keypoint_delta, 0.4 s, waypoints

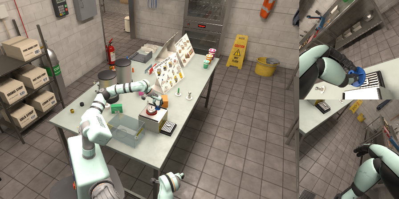R 121 990 572, -1 100 0, 58 1 82, 81, tips 13 -25 95, 18 104 95, 3 105 97. L 59 1005 1211, 3 100 -2, -100 3 2, 7, tips 13 -29 104, 18 -47 106, 3 -50 105. Base. Camera 1314, 0 61 79, 100 0 0

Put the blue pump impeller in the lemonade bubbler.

R500500501500500499500500499t501500499i500500500m500500500 L456558623513500497498500500t500492497i499504499m501505498 B500500500
